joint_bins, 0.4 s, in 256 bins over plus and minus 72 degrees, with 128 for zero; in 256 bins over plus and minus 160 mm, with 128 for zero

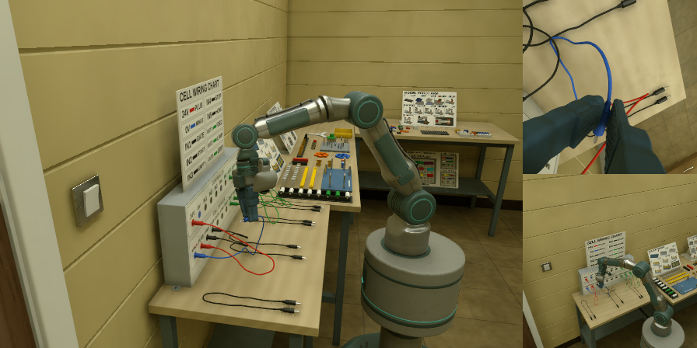R joints -32 28 78 14 77 -27, 499 359 190, -16 18 -97, -80 55 23, 9. Torso joints 28. Base. Camera 125 1365 716, 30 -89 -34, -95 -32 0

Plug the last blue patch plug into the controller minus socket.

127 133 115 122 124 181 13 128 128 128 128
